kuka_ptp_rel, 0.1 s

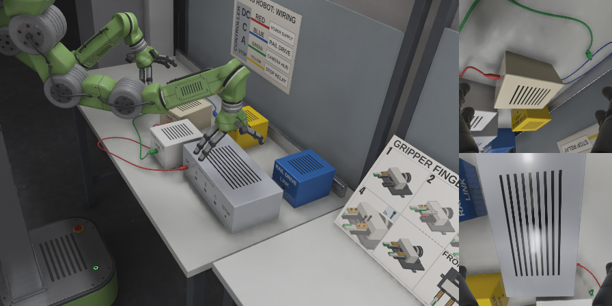R joints 34 18 52 45 62 -149 -149, 517 -490 962, 3 0 -100, -100 8 -3, 126, tips 18 -101 127, 18 102 128, -18 102 129, -18 -102 129. L joints -23 -11 46 96 45 -125 -78, 518 4 972, 45 -21 -87, 76 60 25, 126, tips 18 93 134, 18 -92 135, -18 -93 135, -18 92 134. Torso joints 717. Base. Camera -104 -1399 1726, 46 68 -57, 85 -52 7

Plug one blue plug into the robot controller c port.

R: PTP_REL {A1 0.33, A2 1.44, A3 -0.96, A4 -1.10, A5 0.15, A6 -0.19, A7 -0.87}
